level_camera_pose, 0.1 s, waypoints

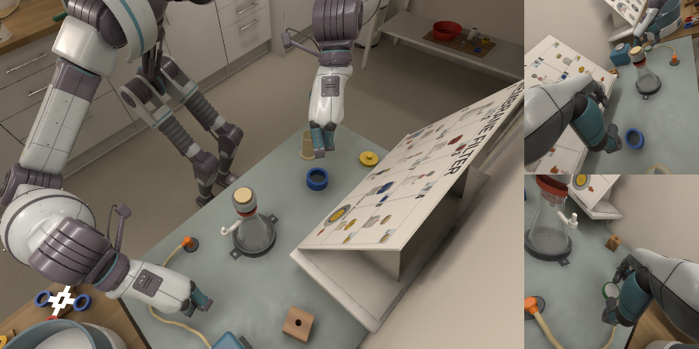R -222 627 145, 0 100 0, 92 0 -39, 20, tips 24 30 133, 26 86 135, 8 56 81. L 86 501 450, 0 100 0, 10 0 100, 25, tips 24 -27 133, 25 -90 135, 9 -55 93. Camera 1525, -7 80 59, 100 9 0
R445657286500600500592500461020t500500500i500500500m500500500 L521625362500600500510500600025t500500500i500500500m500500500

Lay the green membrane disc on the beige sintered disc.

R445644286500600500593500462005t500503499i500498499m500499501 L521625363500600500509500600025i500499500m500500499
